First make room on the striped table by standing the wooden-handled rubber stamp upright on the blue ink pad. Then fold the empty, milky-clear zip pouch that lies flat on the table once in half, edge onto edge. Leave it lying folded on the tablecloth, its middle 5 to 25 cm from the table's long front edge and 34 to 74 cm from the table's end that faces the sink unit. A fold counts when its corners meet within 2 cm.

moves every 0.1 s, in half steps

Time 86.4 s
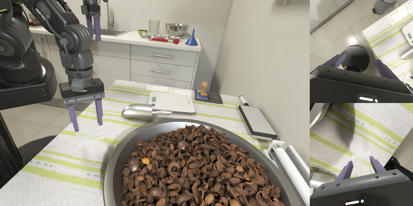C530 R447591356500600500414500449062e389462368 L420544475500600500556500417110e338458482

R494516507500496500500
R494528507500496500500
R496534506500496500500
R497534503
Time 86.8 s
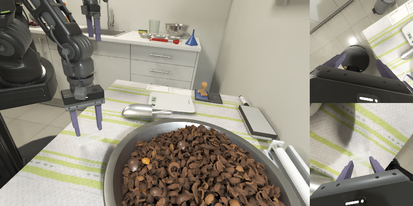C530 R446598357500600500416500446058e395463369 L420544475500600500556500417110e338458482

R500530500
R503524497
R503516492
R505508490
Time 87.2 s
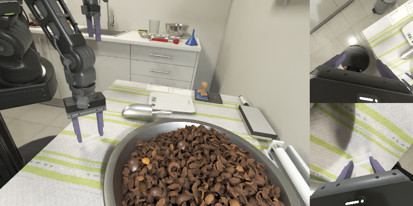C530 R448603356500600500416500446058e402465371 L420544475500600500556500417110e338458482

R506504487
R506504487
R506504487
R505502492
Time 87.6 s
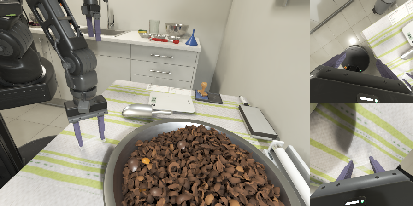C530 R449604353500600500416500446058e405466372 L420544475500600500556500417110e338458482

R504502494
hold
hold
hold
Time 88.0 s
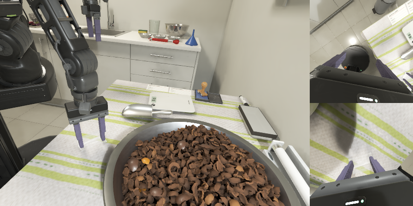C530 R450605353500600500416500446058e406466372 L420544475500600500556500417110e338458482

R498486501
R496470501
R493456505
R491450510
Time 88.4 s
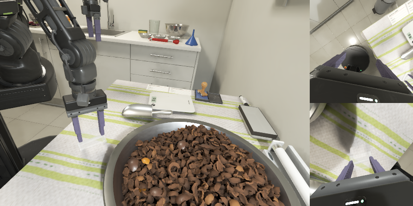C530 R449598353500600500416500446058e400464370 L420544475500600500556500417110e338458482

R490458512
R490470512
R493484509
hold
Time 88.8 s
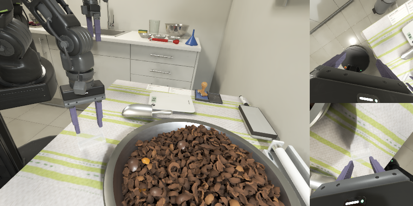C530 R448592355500600500416500446058e391463369 L420544475500600500556500417110e338458482

hold
hold
R499504498
R502512495
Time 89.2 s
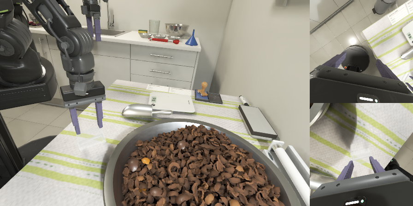C530 R448593355500600500416500446058e392463369 L420544475500600500556500417110e338458482

R502520495
R501524497
R498528501
R495528504
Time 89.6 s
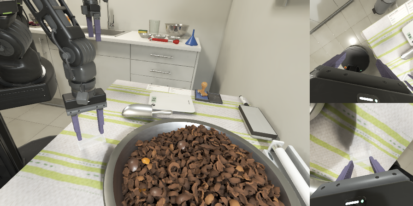C530 R449599354500600500416500446058e399464370 L420544475500600500556500417110e338458482

R495522504
R500516500
R502512495
R507506491
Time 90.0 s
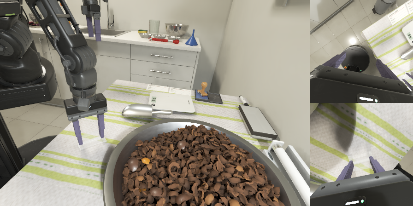C530 R449603354500600500416500446058e404465371 L420544475500600500556500417110e338458482

R506504489
R506502487
R506502487
R506504489
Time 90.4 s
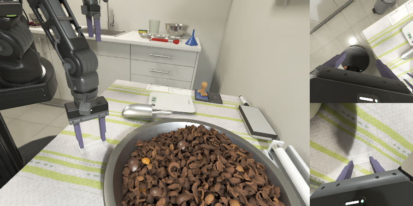C530 R451604351500600500416500446058e406467372 L420544475500600500556500417110e338458482

R506506489
R506506487
R505504490
R502502495
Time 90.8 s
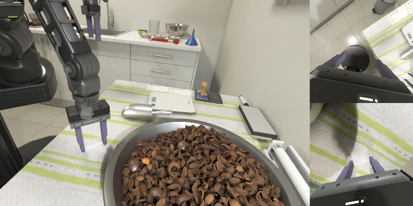C530 R452605349500600500416500446058e409468372 L420544475500600500556500417110e338458482

R501500497
R499500498
hold
hold
R496492501500498500500
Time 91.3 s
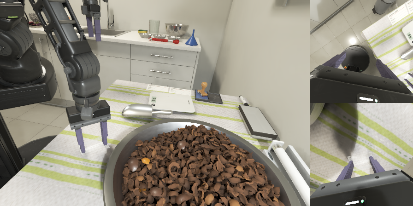C530 R453605348500600500416500446058e410468372 L420544475500600500556500417110e338458482

R497482499
R500472496500496500500
R504466494
R505472492
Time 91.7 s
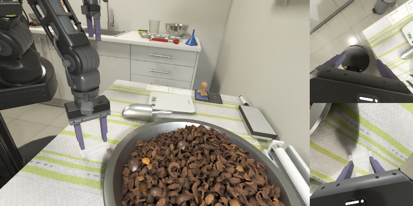C530 R453600347500600500417500444058e405466371 L420544475500600500556500417110e338458482

R505482490
R502490493
hold
hold
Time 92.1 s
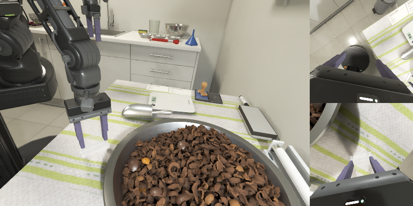C530 R454598346500600500417500444058e404466371 L420544475500600500556500417110e338458482

hold
R498506501
R499514498
R500522496
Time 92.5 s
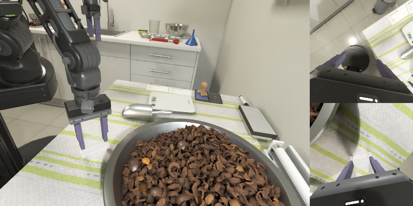C530 R454600345500600500417500444058e406467371 L420544475500600500556500417110e338458482

R500526496
R500524496
R499520498
R495514498499496498500
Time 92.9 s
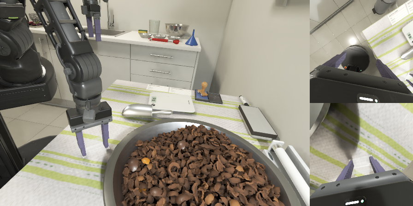C530 R455605344500600500417500444058e412469371 L420544475500600500556500417110e338458482

R486508497499492498500
R472504494500484500500
R460504490501476502500
R452504486500472500500
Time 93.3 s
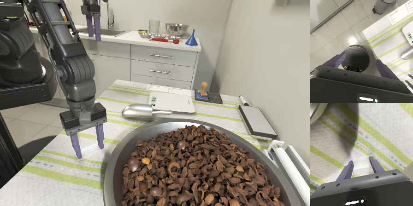C530 R450606343500600500424500435058e409469370 L420544475500600500556500417110e338458482

R450504487500470500500
R450504487501468502500
R450504487501468502500
R449504485500468500500
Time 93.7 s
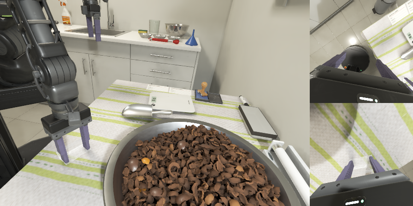C530 R440606340500600501441501419058e404467368 L420544475500600500556500417110e338458482

R447504486498468501500
R448504488498468501500
R450504487501468502500
R450504487501468502500
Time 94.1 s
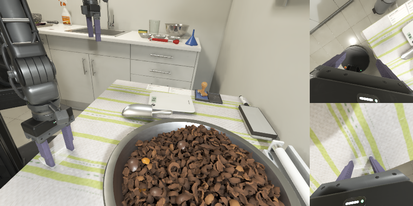C530 R430606336501600500463501407058e399465367 L420544475500600500556500417110e338458482

R451504489501470502500
R454504492500476500500
R460504496500484500500
R465504503499492503500
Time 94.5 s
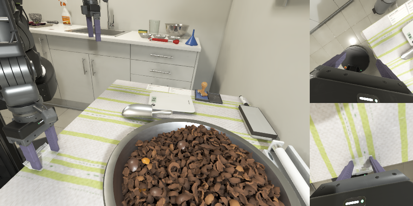C530 R421606334501600501480501402058e395464367 L420544475500600500556500417110e338458482

R468504506
R469504508
R471504507
R474504506
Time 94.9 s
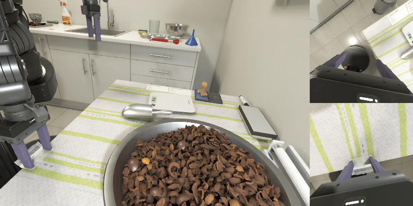C530 R415606335500600500481500402058e392463367 L420544475500600500556500417110e338458482

R481504505
hold
hold
R494504502
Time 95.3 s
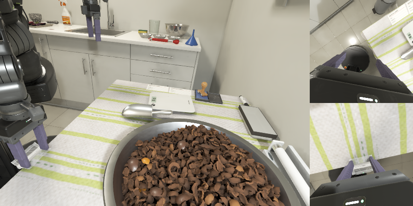C530 R413606335500600500481500402058e391463367 L420544475500600500556500417110e338458482

hold
hold
R501504502
R507502502
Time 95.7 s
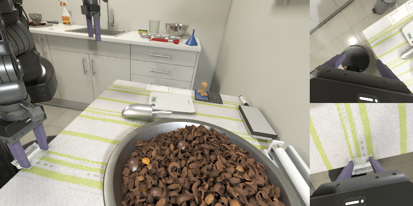C530 R413606335500600500481500402058e391463367 L420544475500600500556500417110e338458482

R513502499
R516504498
R519504499
R519504499
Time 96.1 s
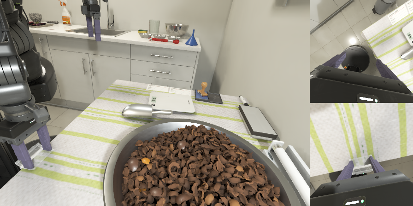C530 R417606334500600500481500402058e393464367 L420544475500600500556500417110e338458482

R517504500
R516502498
R518502497
R519504499
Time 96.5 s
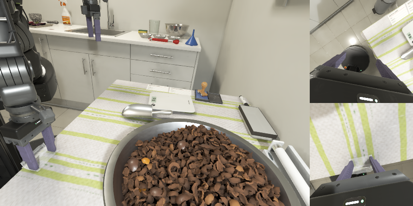C530 R420606334499600500481500402058e395464367 L420544475500600500556500417110e338458482

R522504500
R529504502
R541504506
R550502507
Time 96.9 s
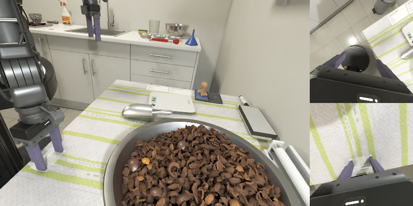C530 R427606334500600500481500402058e399465367 L420544475500600500556500417110e338458482

R550504509
R551504510
R544502509
R533502507
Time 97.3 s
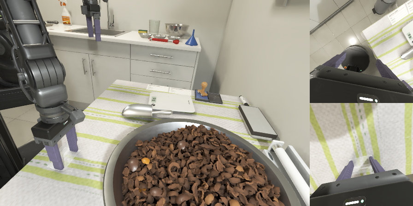C530 R438606335499600500481500402058e404467367 L420544475500600500556500417110e338458482

R517504504
hold
hold
hold
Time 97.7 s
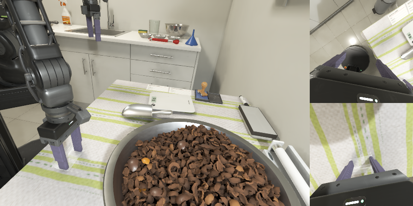C530 R440606335500600500481500402058e405468367 L420544475500600500556500417110e338458482

R499490503501500497504
R499476503
R496462501500500500500
R496450501
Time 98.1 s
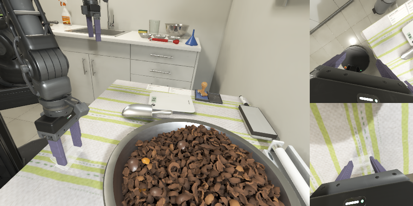C530 R440600336500600500481500402062e400465368 L420544475500600500556500417110e338458482

R494456502
R494470500
R496484501
hold
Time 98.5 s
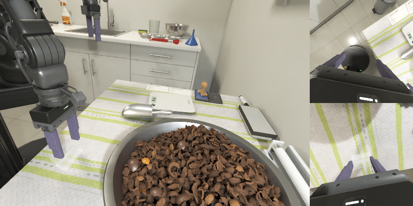C530 R439594336500600500481500402062e393463368 L420544475500600500556500417110e338458482

R498498501
hold
hold
R493502503
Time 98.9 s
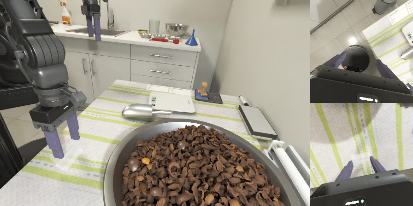C530 R439594336500600500481500402062e393463368 L420544475500600500556500417110e338458482

R490506506500502500500
R485512506
R485520506500502500500
R485522506
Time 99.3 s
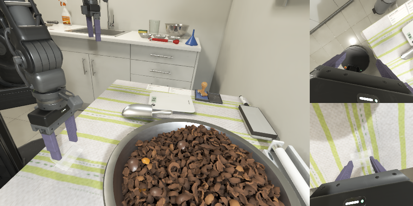C530 R436598337500600501480501402062e394463368 L420544475500600500556500417110e338458482

R486520503
R486520503
R486518503
R492516501
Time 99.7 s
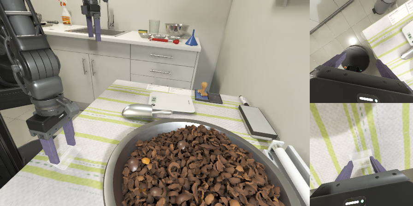C530 R434603337500600501479501402062e397464368 L420544475500600500556500417110e338458482

R496516501
R501516502
R503514501
R502510499
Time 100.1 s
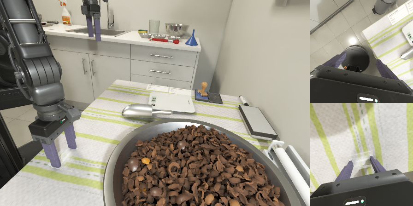C530 R434606337500600500479500402062e401466367 L420544475500600500556500417110e338458482

R502506499
hold
R501506502
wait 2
R501506502500500500490
R501506502500500500490
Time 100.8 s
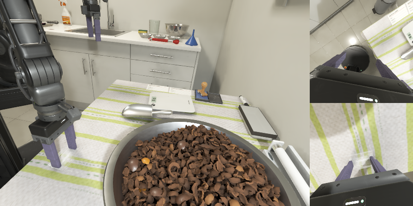C530 R434606337500600500479500402062e402466367 L420544475500600500556500417110e338458482

R501506502500500500490
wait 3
R501506502500500500515
hold
hold
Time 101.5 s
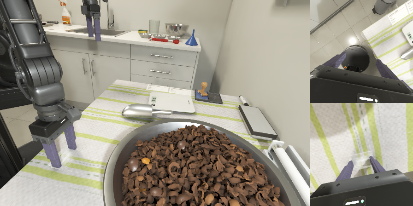C530 R434606337500600500479500402060e402466367 L420544475500600500556500417110e338458482

hold
R501504502500500500504
R501496502
R501486502500500500496
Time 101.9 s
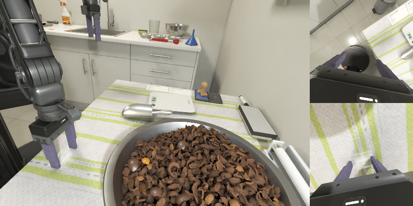C530 R434606337500600500479500402066e402466367 L420544475500600500556500417110e338458482

R503470501
R504452500
R508436499
R516426496
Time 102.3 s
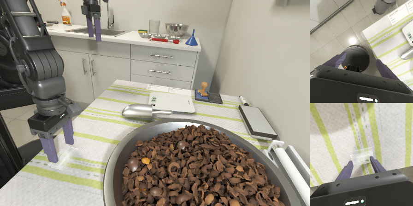C530 R433600339496600501480500402062e397465368 L421544475500600500557500418110e338458482

R520434490
R495470498 L493496503
L498500501
R496502500
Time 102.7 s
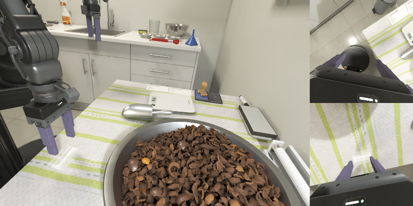C530 R435593337500600500479500402062e388462369 L420543475500600500556500417110e338458482

hold
hold
hold
hold
R497500503
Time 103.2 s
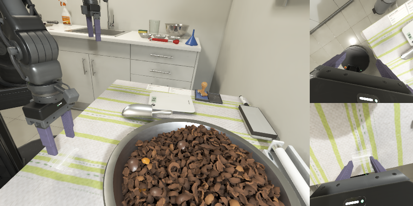C530 R435593337500600500479500402062e388462369 L420543475500600500556500417110e338458482

hold
R499500503
hold
hold
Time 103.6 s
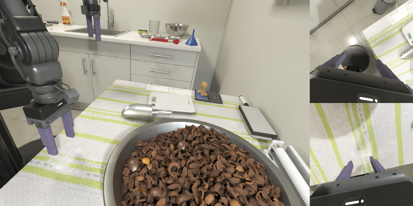C530 R435594337500600500479500402062e388462369 L420543475500600500556500417110e338458482

R498500501
R496508501
R494516502500502500500
R493524503
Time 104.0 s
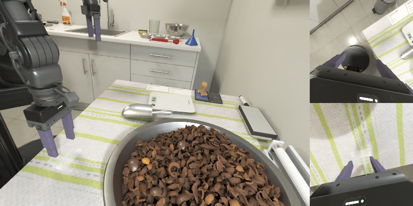C530 R434596337500600500478500402062e390462368 L420543475500600500556500417110e338458482

R489530504500502500500
R491530504
R493526503499502498500
R492520501
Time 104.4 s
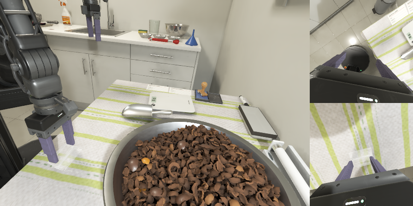C530 R433602338500600500477500403062e396464368 L420543475500600500556500417110e338458482

R491520504
R493520503
R494518502
R495518504
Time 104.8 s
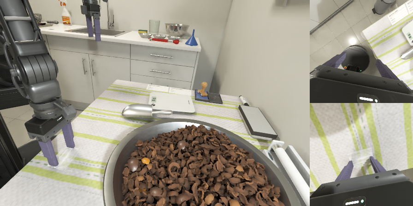C530 R432605337501600500477500403062e399465368 L420543475500600500556500417110e338458482

R495516504
hold
R497510503
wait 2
R497502503
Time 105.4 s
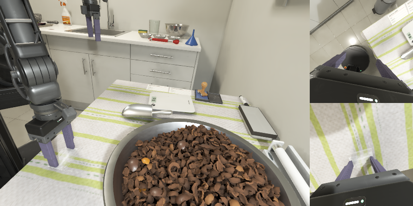C530 R432606337501600500477500403062e400465367 L420543475500600500556500417110e338458482

R497494503
R498474505
R500452504
R503424503
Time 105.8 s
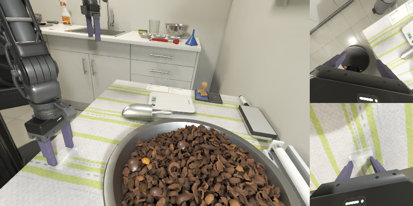C530 R431605338498600500477500403062e399465368 L420544475500600500556500417110e338458482

R510398498
R528390489
R493450494e457492499
R500480494 L500498500
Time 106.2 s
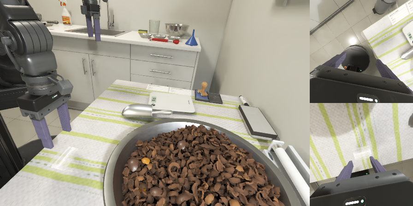C530 R432588339500600500477500403062e380461369 L420543475500600500557500418110e338459482

R500494496 L502500499
L499500503
hold
L496500501
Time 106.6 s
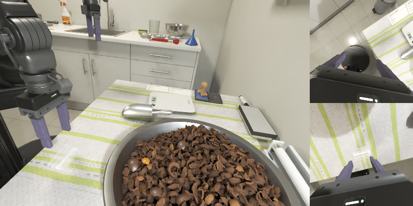C530 R432588338500600500477500403062e379461369 L420543475500600500556500417110e338458482

hold
R498492501500500500518 L498500501
R498478501
R499460503
